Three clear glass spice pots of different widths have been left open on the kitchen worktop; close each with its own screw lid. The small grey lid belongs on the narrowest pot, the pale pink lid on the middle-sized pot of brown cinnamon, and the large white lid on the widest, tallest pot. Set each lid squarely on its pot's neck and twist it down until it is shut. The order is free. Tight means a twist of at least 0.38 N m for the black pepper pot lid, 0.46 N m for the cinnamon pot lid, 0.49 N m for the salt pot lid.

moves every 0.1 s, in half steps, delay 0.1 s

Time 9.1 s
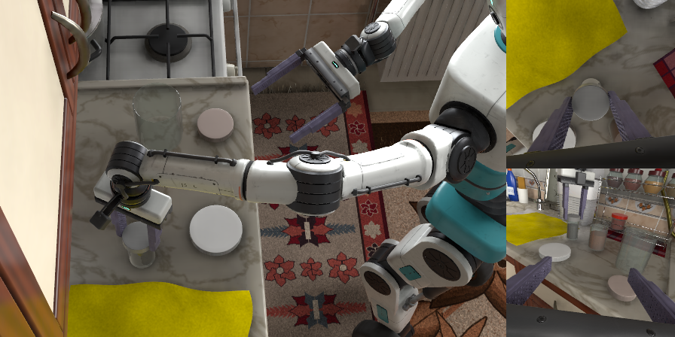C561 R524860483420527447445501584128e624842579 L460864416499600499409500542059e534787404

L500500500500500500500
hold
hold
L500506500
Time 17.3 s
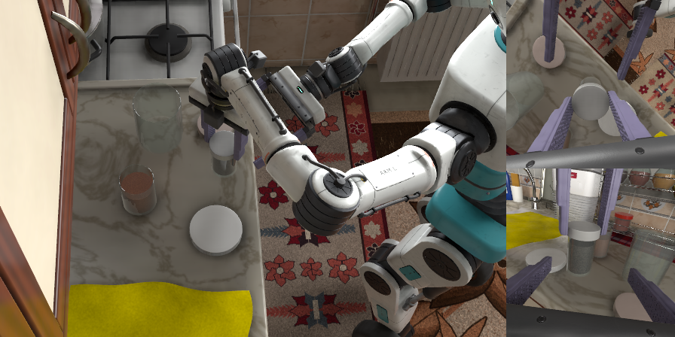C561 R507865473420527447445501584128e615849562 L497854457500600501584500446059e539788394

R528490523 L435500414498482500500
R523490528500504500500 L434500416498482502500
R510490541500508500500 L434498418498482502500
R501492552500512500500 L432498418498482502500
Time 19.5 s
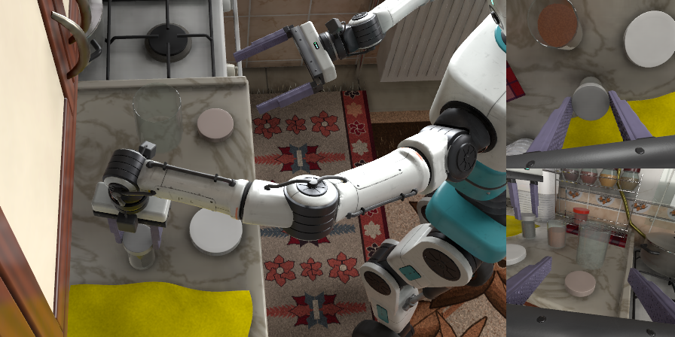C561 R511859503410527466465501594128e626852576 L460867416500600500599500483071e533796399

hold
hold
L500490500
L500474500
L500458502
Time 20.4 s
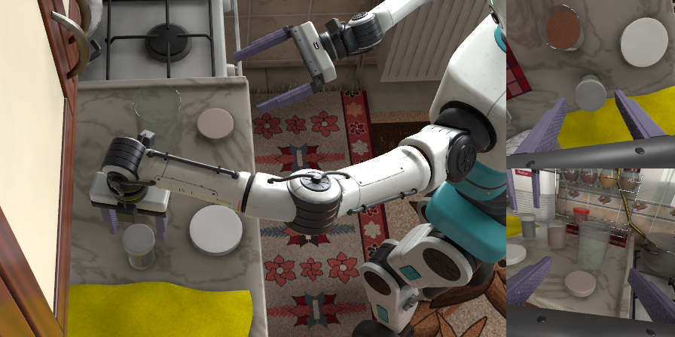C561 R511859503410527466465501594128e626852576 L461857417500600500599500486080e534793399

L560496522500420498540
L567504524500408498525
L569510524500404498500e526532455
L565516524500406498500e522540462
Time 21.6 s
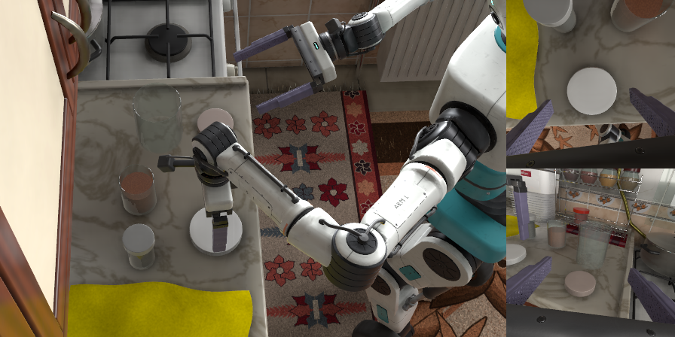C561 R511859503410527466465501594128e626852576 L496870430500600499477501597128e550798379

L502522500502474500500
L500508500500490500500
hold
hold
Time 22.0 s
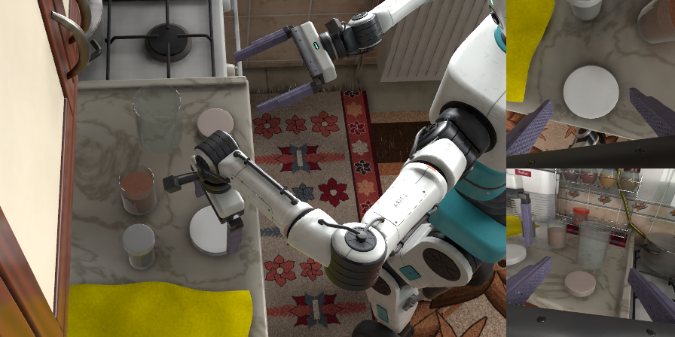C561 R511859502410527466465501594128e626852576 L497875430500600500454500589128e551797379

L500520500
L498540500
L498542500
L498534500
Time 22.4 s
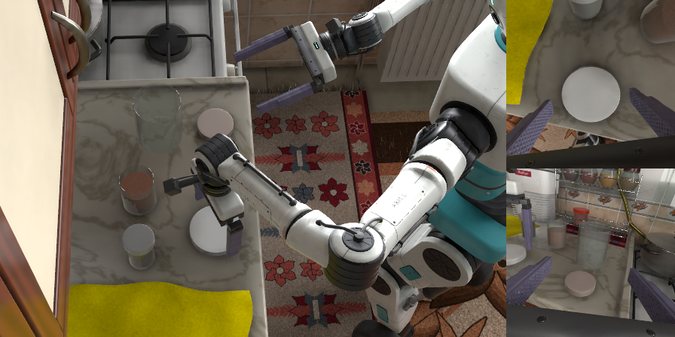C561 R511859503410527466465501594128e626852576 L496881430500600500454500589128e549799379

L500524500
L500516500500500500460
L500510498500500500460
L500506498500500500460
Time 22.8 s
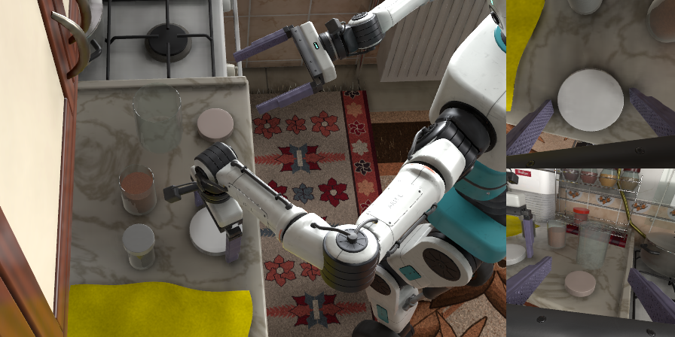C561 R511859503410527466465501594128e626852576 L496886430500600500454500589126e549801379

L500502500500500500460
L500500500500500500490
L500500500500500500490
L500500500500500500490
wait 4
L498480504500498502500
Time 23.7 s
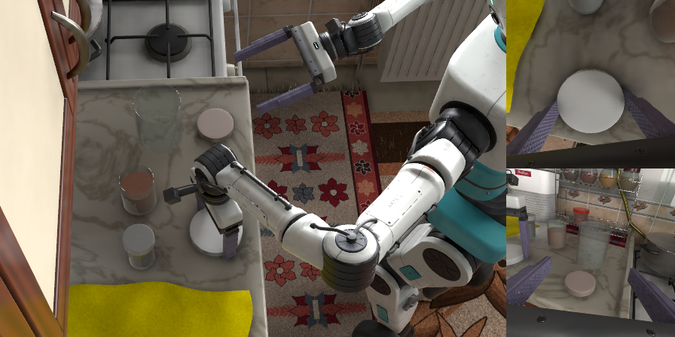C561 R511859503410527466465501594128e626852576 L496886430500600500454500589105e549801379

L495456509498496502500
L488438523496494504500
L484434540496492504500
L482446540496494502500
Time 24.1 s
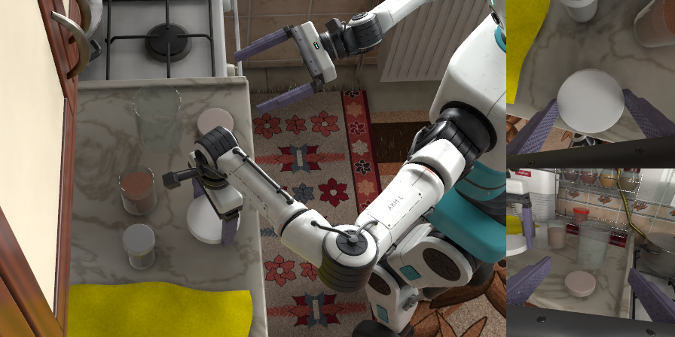C561 R511859503410527466465501594128e626852576 L494875434497600498451500587106e548802380

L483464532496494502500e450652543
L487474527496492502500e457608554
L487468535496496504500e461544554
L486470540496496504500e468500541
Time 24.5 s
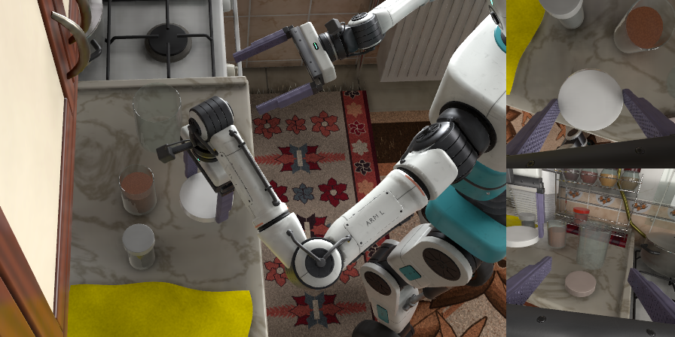C561 R511860502410527466465501594128e626852575 L491866442496600495447501585106e536828391

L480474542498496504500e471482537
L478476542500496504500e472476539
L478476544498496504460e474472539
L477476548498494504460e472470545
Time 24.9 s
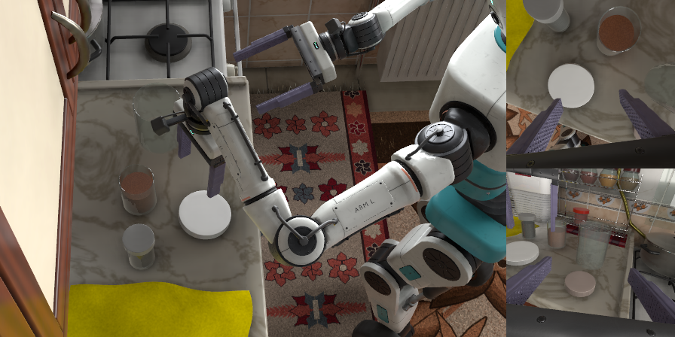C561 R511859503410527466465501594128e626852576 L486860452493600493444502583095e529823400

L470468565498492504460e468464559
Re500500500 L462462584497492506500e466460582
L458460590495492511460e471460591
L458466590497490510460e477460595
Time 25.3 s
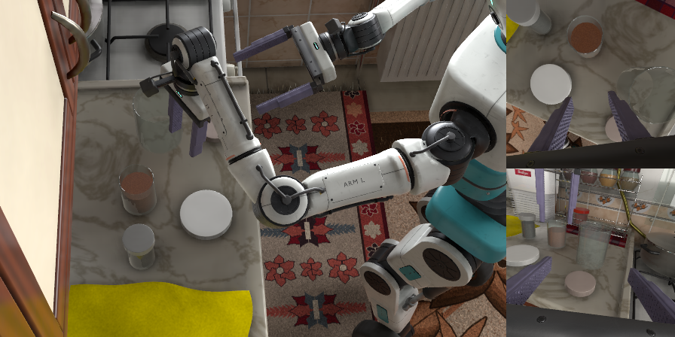C561 R511860503410527466465501594128e626852576 L478852469490599489438502579044e522815417

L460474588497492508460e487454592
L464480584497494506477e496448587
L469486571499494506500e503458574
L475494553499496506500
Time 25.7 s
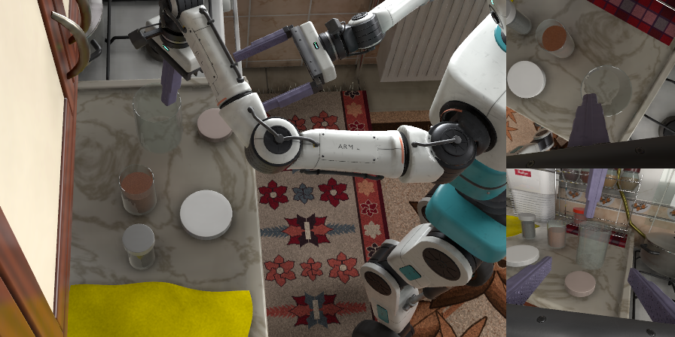C561 R511859503410527466465501594128e627852575 L471848485487598486434502575000e520806433

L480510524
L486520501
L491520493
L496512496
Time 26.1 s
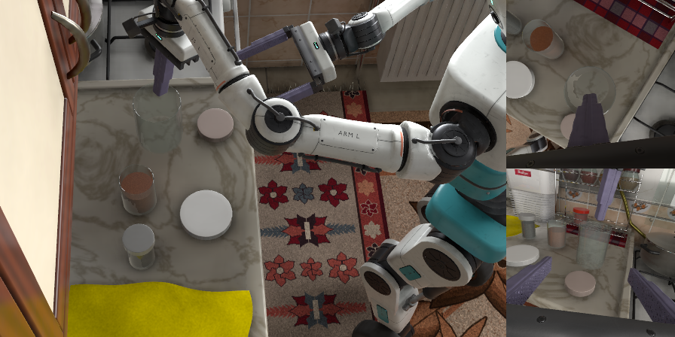C561 R511859503410527466465501594128e626852576 L467850489485598485433501574000e521804442

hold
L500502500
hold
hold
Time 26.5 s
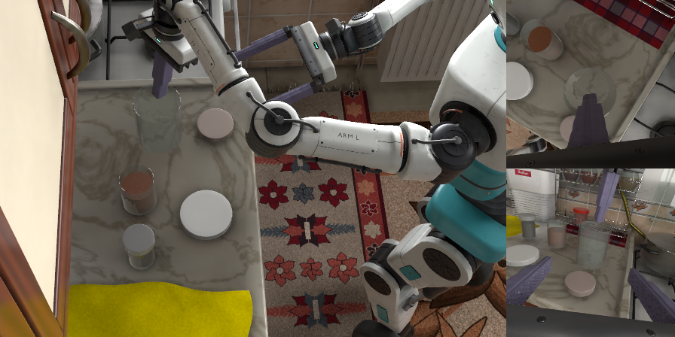C561 R511859503410527466465501594128e626852576 L467851489485598486433501574000e521805441

L510496479502500500540
L520492456504502498540
L530490433503504494540
L538492416503504492540
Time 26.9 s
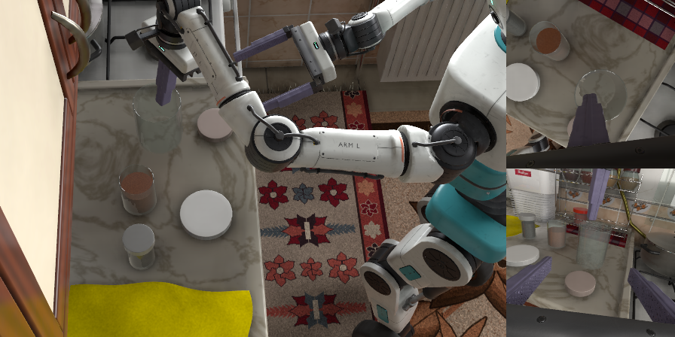C561 R511859502410527466465501594128e626852576 L470850482486598488434500575000e520806434

L545496403505504491540
L548500393505506491540e531514385
L548512395507506491540e539514388
L547526401505504489540
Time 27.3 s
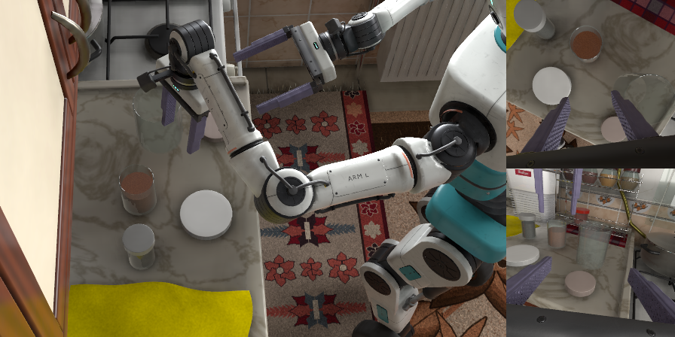C561 R511859502410527466465501594128e626852576 L480849460490599492437500578080e525809411

L544548409505504489539
L539568422505504489500
L529576443505504491500
L519578464505504491500
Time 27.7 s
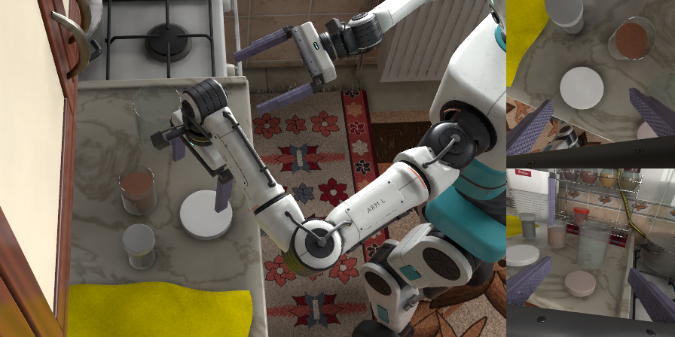C561 R511860502410527466465501594128e627852575 L489861442496600497440500580128e536814390

L512568483503504494500
L506550495502502496500
L502526500
hold
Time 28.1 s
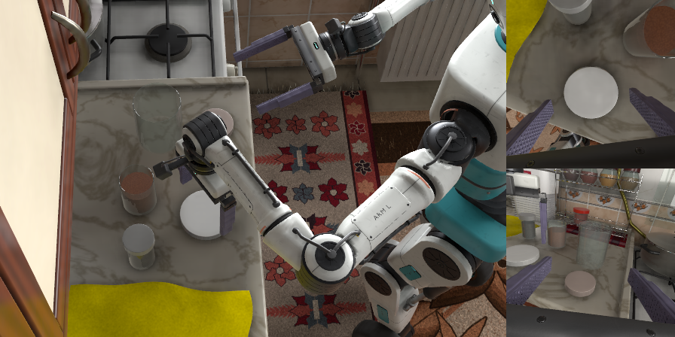C561 R511859503410527466465501594128e627852575 L491874438500600499442501581128e541816384

hold
hold
L500520500
L500542500
L500542500
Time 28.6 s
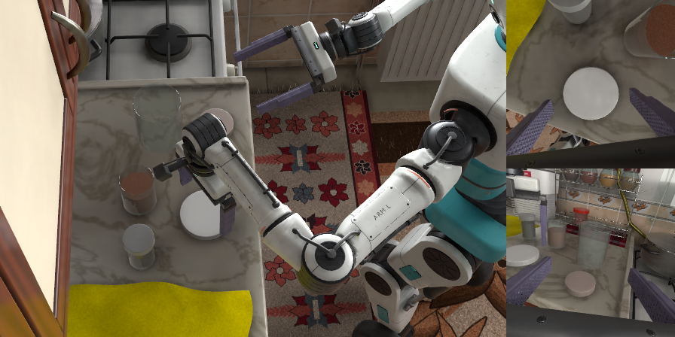C561 R511859503410527466465501594128e627852575 L491876438500600499442501581128e541817383

L500532502
L502522502
L500514502502500500460
L500510500502500500460
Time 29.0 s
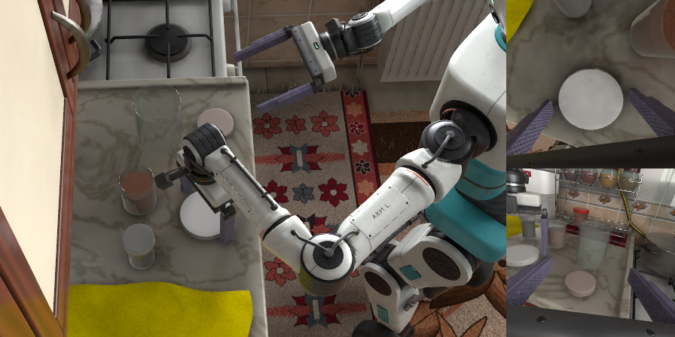C561 R511859503410527466465501594128e627852575 L491884439500600499442501581128e541817383

L500508498500500500460
hold
L500502500500500500460
L500500500500500500490
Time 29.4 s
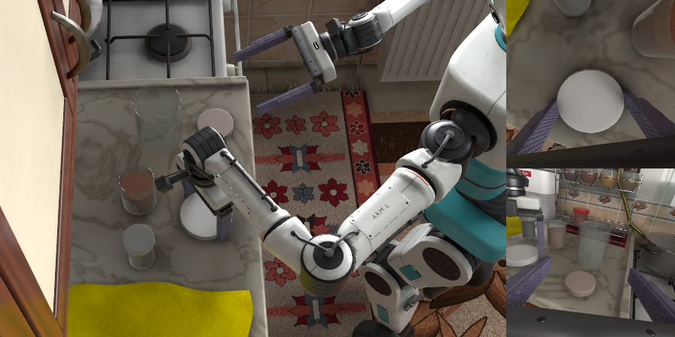C561 R511859503410527466465501594128e627852575 L491886438500600500442500581105e542817383

L500500500500500500490
L500500500500500500490
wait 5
L498478502498500502500
L497452508
L488430525496500504500
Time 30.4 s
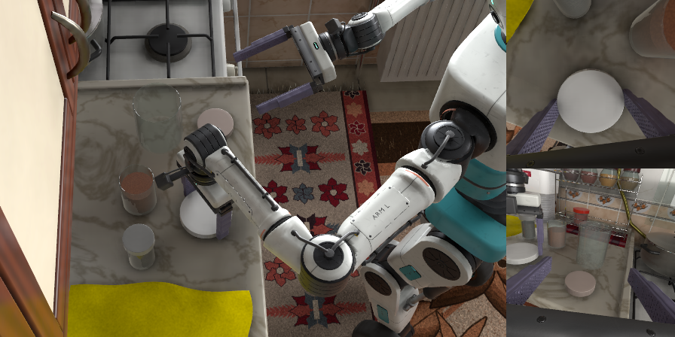C561 R511859502410527466465501594128e627852575 L491882439499600499442500581105e542817383

L478418542495500507500
L472418563495500507500
Re498500500 L467420575495500509500e447478575
L464426584495500509500
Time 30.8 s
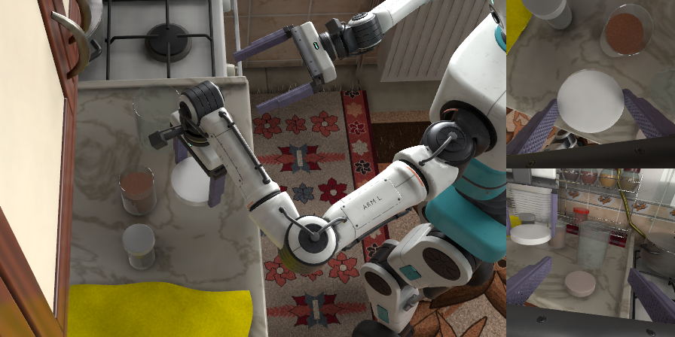C561 R511859502410527466465501594128e627852575 L486865450495600496442500581105e534816392

L462434586495500509500
L460446590495500509500
L459454594495500509500
L459460594495502511500
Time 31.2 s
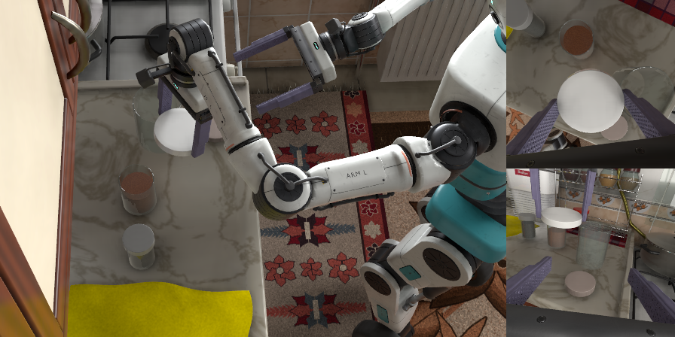C561 R511859502410527466465501594128e626852576 L477851469490599492441501581105e524809413

L462468586495502511500e489468597
L471486571497500508500
L477504554499500506500
L480520526
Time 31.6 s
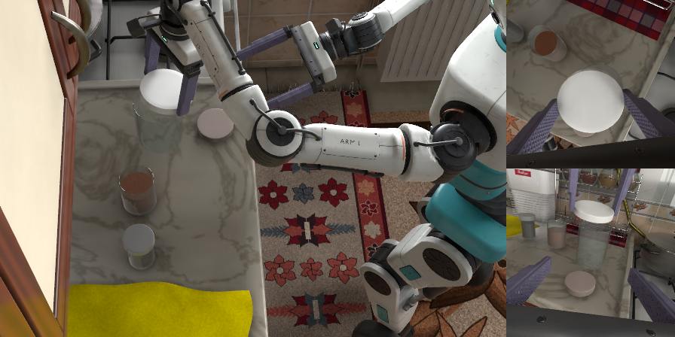C561 R511859503410527466465501594128e626852576 L470845487484598488442501581105e521803435

L486524503
L491520495
L495514494
L498508496
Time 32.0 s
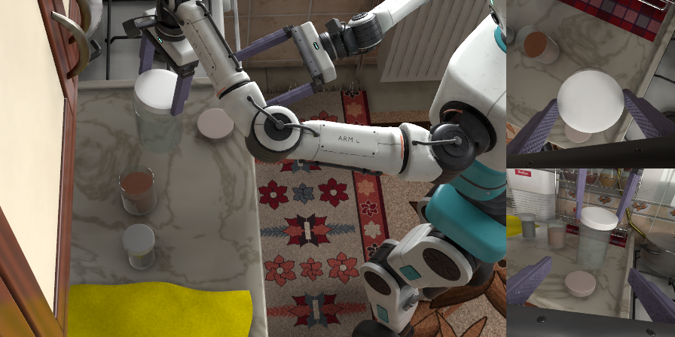C561 R511859502410527466465501594128e626852576 L467850489483598488442500581105e520805438

hold
hold
hold
L498506498
L496512496
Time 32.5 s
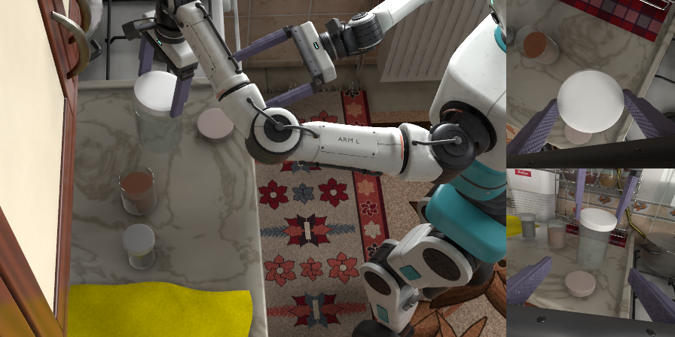C561 R511859503410527466465501594128e626852576 L467851488483598488442500581105e520805438

L494514497
L494512497
L496510496
L496510496
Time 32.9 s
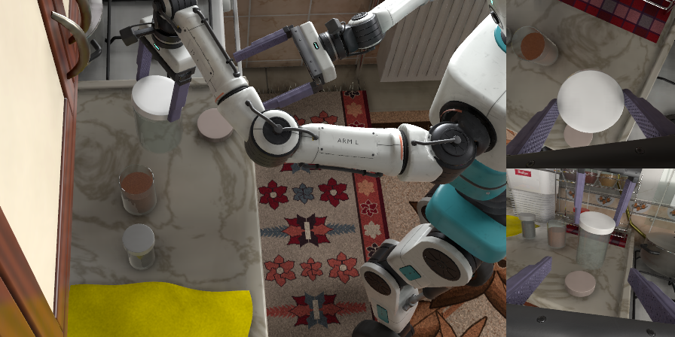C561 R511859503410527466465501594128e626852576 L466854487483598488442500581105e520807437

L496510498
L498508498
L498504498507500491500
L496504498514500481500
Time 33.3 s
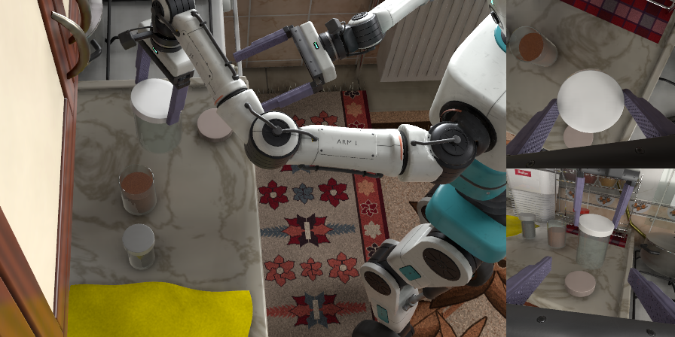C561 R511859503410527466465501594128e626852576 L465855487484598489442500581105e520808437

L498504500516500478500
L500504502512500483500
L500502502507500491500
hold
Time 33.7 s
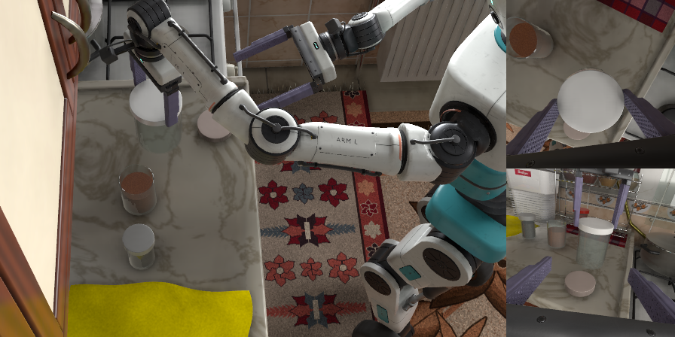C561 R511859503410527466465501594128e626852576 L465856487499600499442500581105e520808439

L500500500500500500500
hold
hold
L500504500
L500510500500504500500
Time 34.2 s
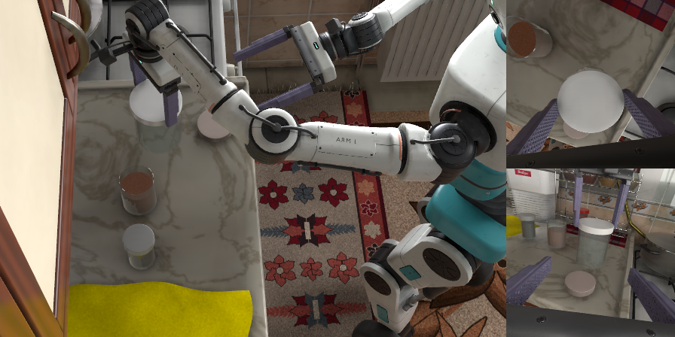C561 R511859503410527466465501594128e626852576 L465856487500600500442500581105e520808439

L500512500500524500500
L498510500500548500500
L496514498500576500500e500500498
L496518498500598500500e499502494
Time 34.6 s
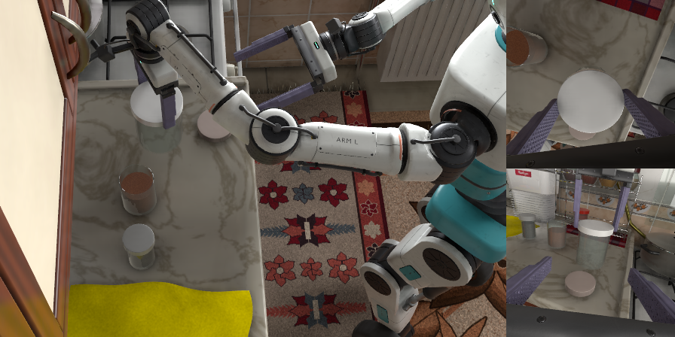C561 R511859503410527466465501594128e626852576 L465857487500600500465500594105e520808440

L494518499500608500500e500504496
L494518501500610500500e500504498
L494518501500608500500e500506498
L494518501500608500500e498506500
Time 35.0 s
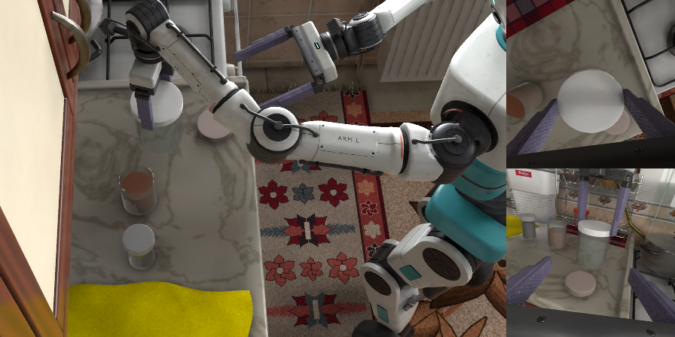C561 R511859502410527466465501594128e627852576 L465857487500600500544500590105e520808440

L494518503500610500500e502504496
L496516502500610500500
L496516502500610500500
L496516502500610500500
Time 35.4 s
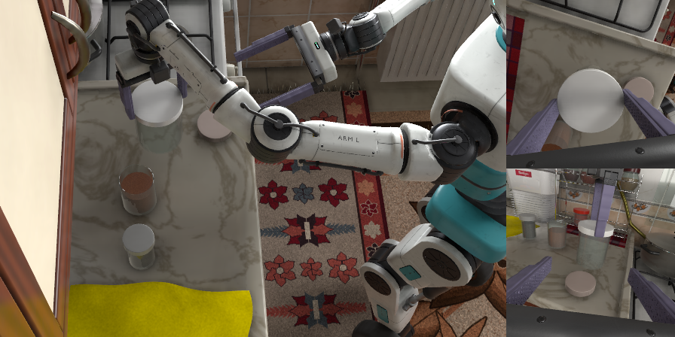C561 R511859502410527466465500594128e626852576 L465858488500600500596500528105e520808440

L496516502500610500500
L498516502500608500500
L498516502500602500500e500502496
L500516502500590500500e499500494
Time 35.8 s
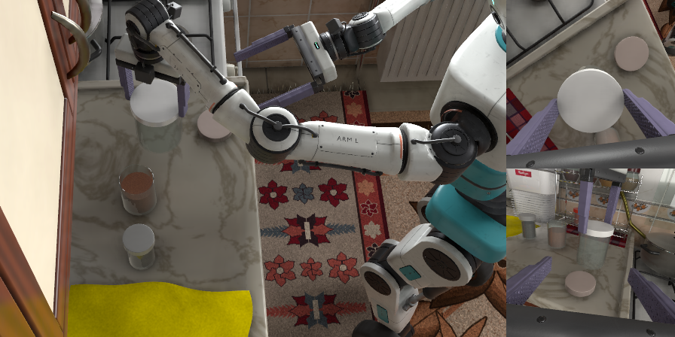C561 R511859502410527466465501594128e626852576 L465858488500600500586500448105e520808440

L500516502500554500500
L498516498500520500500
hold
hold
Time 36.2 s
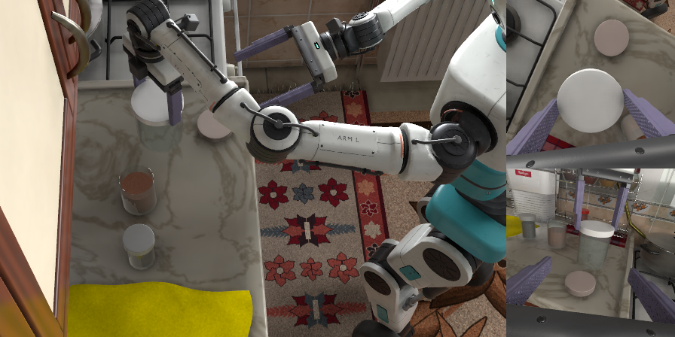C561 R511859503410527466465501594128e626852576 L466858488500600500564500423105e520808440

R492504499 L496500498
R487506495 L496486498
R483506494 L500472498
R479506494 L510464501
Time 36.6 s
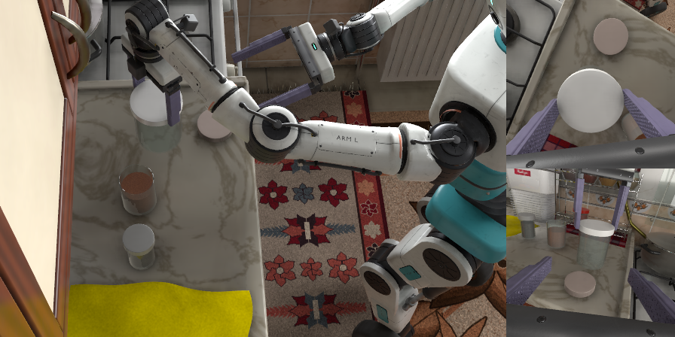C561 R509860502410527466465501594128e626852575 L465857488500600500564500423105e520807440

R469510487 L531470511
R454514480 L556478519
R439518476 L583486526
R431522476 L599492529e501502466
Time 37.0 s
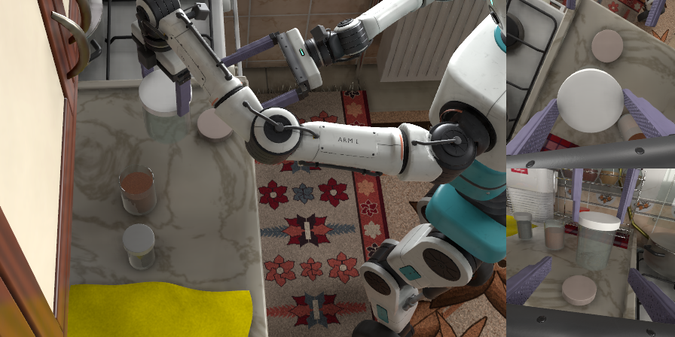C561 R502862499410527466465501594128e621851569 L472851491499600500564501423105e520806437

R440518480 L591498523
R454512482 L570500517e502496482
R471508489 L543500512e501488494
R485504495500500500460 L521498506e502490498
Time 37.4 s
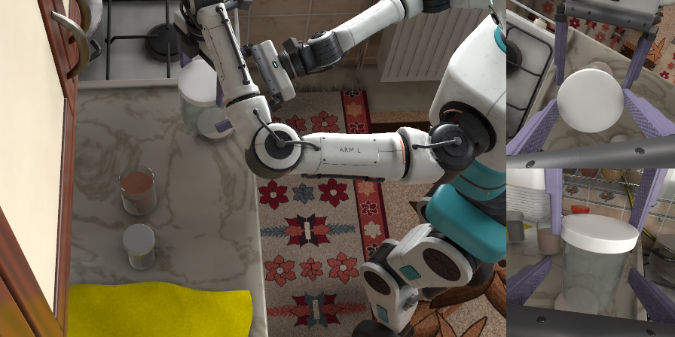C561 R489866494410527466465501594128e613848558 L491850496499600500564501423105e521806430

R494502501500500500460 L510498503e500498500
R496500498500500500460 L506498503e500498500
hold
L500500500
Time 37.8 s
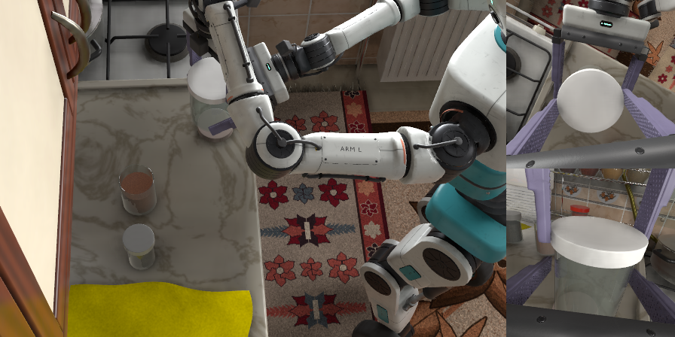C561 R486867493410527466465501594118e611847556 L494850497500600500564500423105e521804430

R500500502500500500460
R500500500500500500490
R500500500500500502490
R500500500500500502490
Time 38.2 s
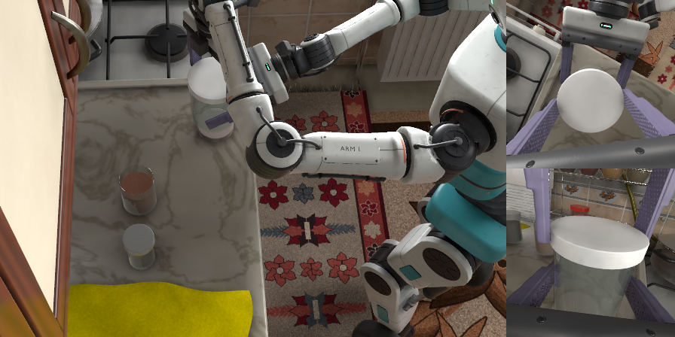C561 R486867494410527466465501594096e611847556 L494850497500600500564500423105e521804430

hold
hold
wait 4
L500498500500520500500
L500498500500540500500
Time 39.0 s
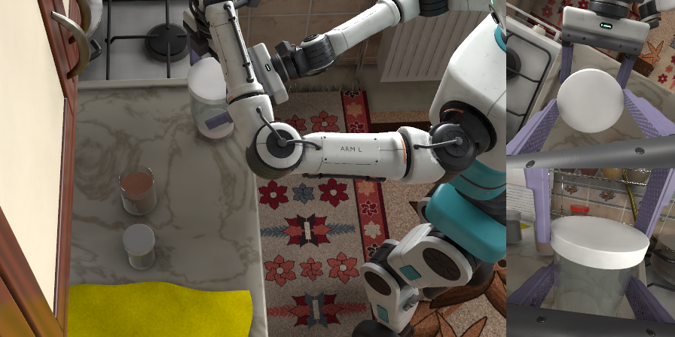C561 R486867494410527467465500594095e611848555 L494850497500600500562500422105e521805430

R502500498 L500498500500550500500
L500498500500548500500
L500498500500532500500
hold
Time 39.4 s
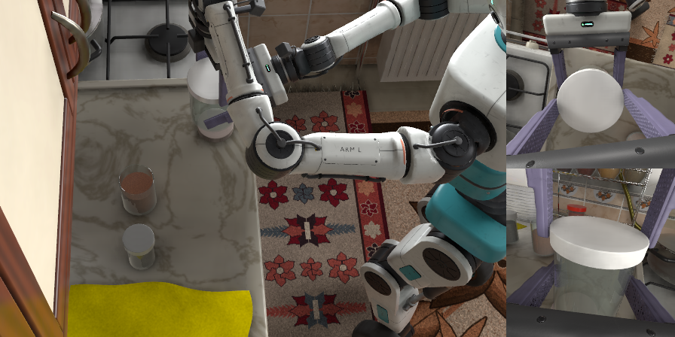C561 R486867494409527469468500595095e611849555 L494850497500600501538501408105e521805430

hold
R504500496498494500533
hold
hold
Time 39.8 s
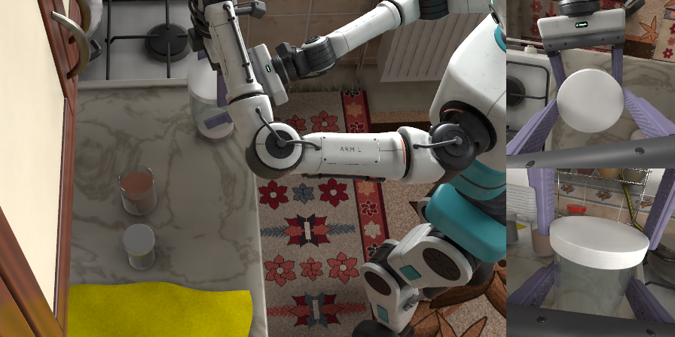C561 R486867494409527469468501595095e611849555 L494850497500600500535500406105e521805430

L500498500500506500500
L500500500500504500500
L500500500
R502500502 L496500498500498500500
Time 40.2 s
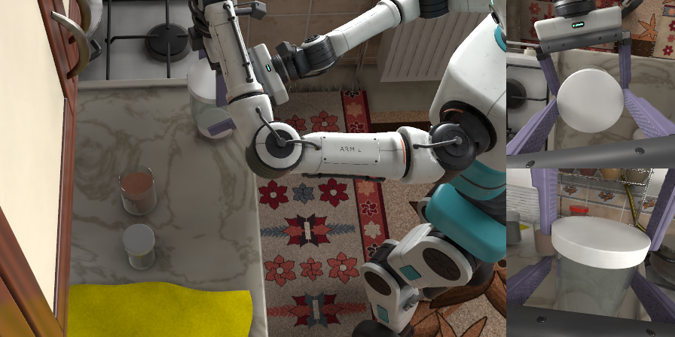C561 R486867493410527467466501594128e611848556 L494850497500600500531500405105e521805430

R517496506 L477498492500490500500
R535490513 L454498484500482500500
R552484519 L434500478500474500500
R568480522500498500500 L421502475500466502500
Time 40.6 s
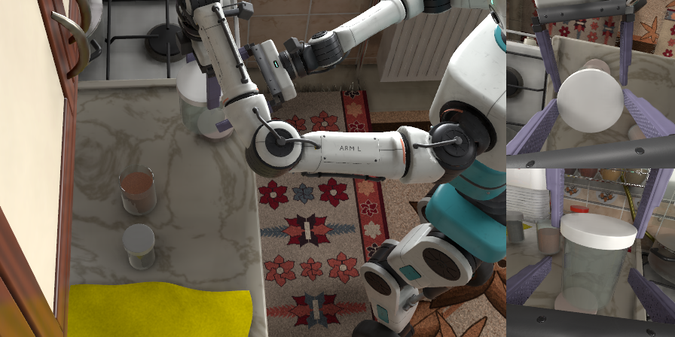C561 R494865496410527466465501594128e616850563 L485850494501600500543500410105e521805432

R592476517500494500500 L419504474500462502500e498490526
R610470512500490500500 L423506475498464502500e503488530
R601474504500490500500 L438512482498466502500
R578482501500492500500 L457520488500470502500
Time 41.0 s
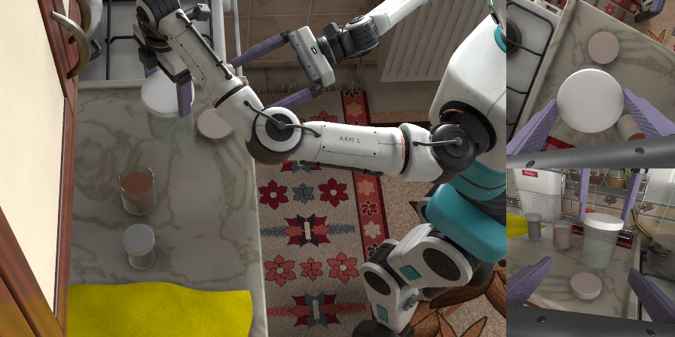C561 R515859499412527462460501592128e628851578 L468851488501600500567499425105e521804439

R560488500500494500500 L477528494500478502500
R546490502500494500500 L494528499500486502500
R532492501 L500522500
R520494500 L500514500500498500500
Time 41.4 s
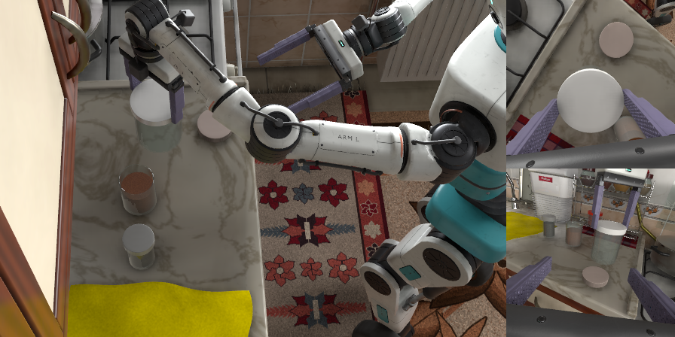C561 R525857500413527459457500590128e633851583 L466857488500600500575500434105e520806439

R508498499500498500500 L500506500
R502500500 L500504500
hold
hold
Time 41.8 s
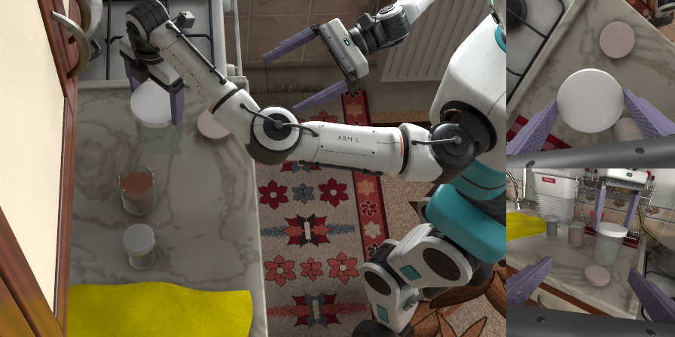C561 R527856500413526458456500590128e635850584 L466858488500600500575500434105e520807438

L500504500500500500521
hold
hold
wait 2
L500500500
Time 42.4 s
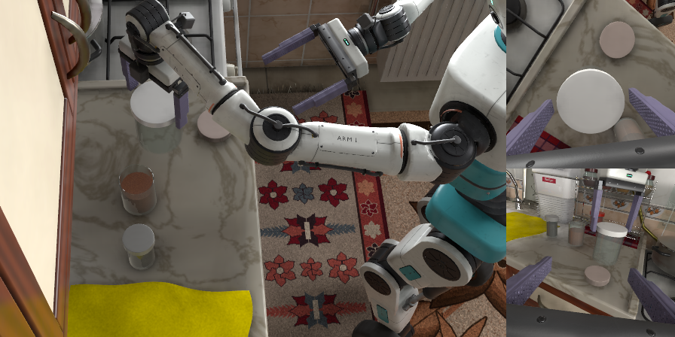C561 R527856500413527458456500590128e635850584 L466858488500600500575500434126e520807438

L500492500
L500476500
L500460502
L500452502
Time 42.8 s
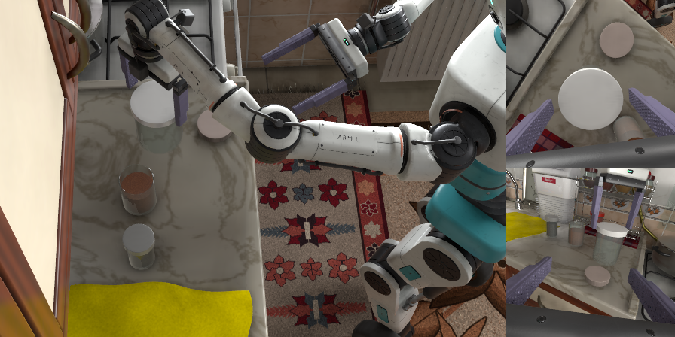C561 R527856500413527458456500590128e635850584 L465855488500600500575500434126e520806439

L500442502500492500478
L500430500500476500500
L502414502498456500500
L508400503498438500500
